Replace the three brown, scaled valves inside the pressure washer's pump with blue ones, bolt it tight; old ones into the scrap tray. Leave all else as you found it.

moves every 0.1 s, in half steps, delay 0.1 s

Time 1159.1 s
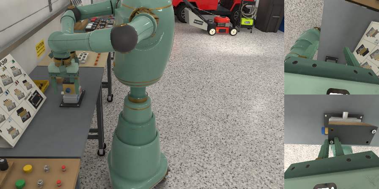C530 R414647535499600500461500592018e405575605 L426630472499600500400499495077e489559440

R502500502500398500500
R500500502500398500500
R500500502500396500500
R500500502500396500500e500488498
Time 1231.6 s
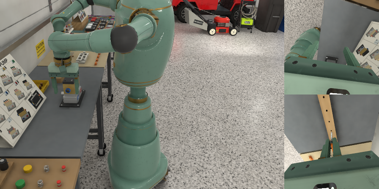C530 R372647634499600499400499494009e417562682 L426630472499600500400499495077e489559439

R508446480500476498500
R513460463500470498500
R517470450500466500500
R519476441500466500500
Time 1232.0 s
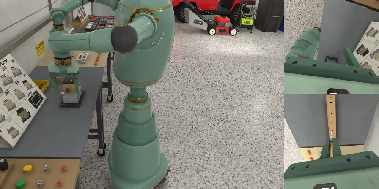C530 R374637629500600499403499476009e418557682 L427630472499600500400499495077e489559439

R521480439500466500500
R523480439500464500500
R521480441500464498500
R521482441500464498500e481480463
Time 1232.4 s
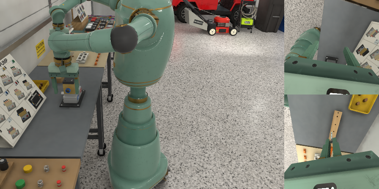C530 R378632616500600499413499451009e413554676 L426630472499600500400499495077e489559439

R519482441498466500500e483480463
R519480439498466500500
R519480441500464500500
R518484444500464500500
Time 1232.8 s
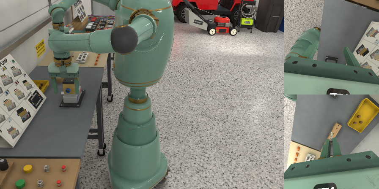C530 R382628603500600498429499430009e409550667 L426630472499600500400499495077e489560439

R516486446500464500500
R517486448500466500500
R519486450498466500500
R519488450498464498500
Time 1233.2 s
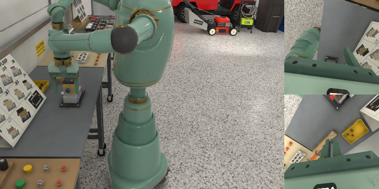C530 R386625591501600499451500413009e406547657 L426630472499600500400499495077e489560439

R517490450500464498500
R515488448500466500500
R515486450500466500500
R517486452500464500500
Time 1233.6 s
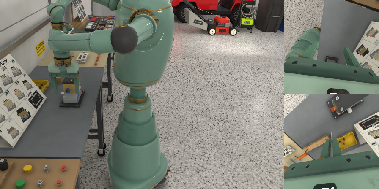C530 R389622580501600499476500403009e403545648 L426630472499600500400499495077e489560439

R519486450500464500500
R519486450498466500500
R519490450498466500500
R519494450500464500500
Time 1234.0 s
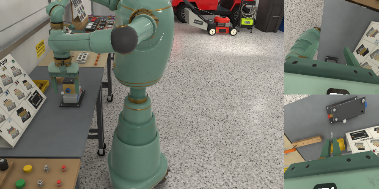C530 R393619569502600500503500400009e403544637 L426630472499600500400499495077e489560439

R519500450500464500500
R519502450500466500500
R517502450500466500500
R517502450498464500500
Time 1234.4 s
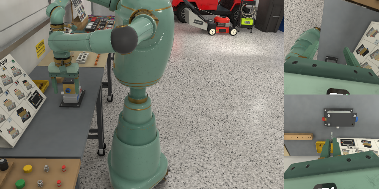C530 R397619557502600500530500404009e403543626 L426630472499600500400499495077e489560439

R517502450498464500500
R517500450500466500500
R517502450500466502500
R517504450498464502500
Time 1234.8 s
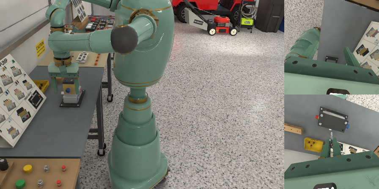C530 R401620546502600501554500416009e404545615 L426630472499600500400499495077e489560439

R515504452498466500500
R513506459500470500500
R509512474500482500500
R504518491
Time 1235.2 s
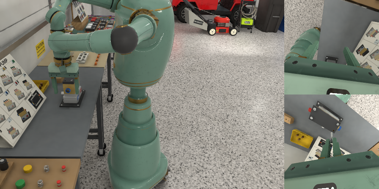C530 R404621535501600501574500433009e407546605 L426630472499600500400499495077e489560439

R500514500
R498508502
R500504502
R500502500
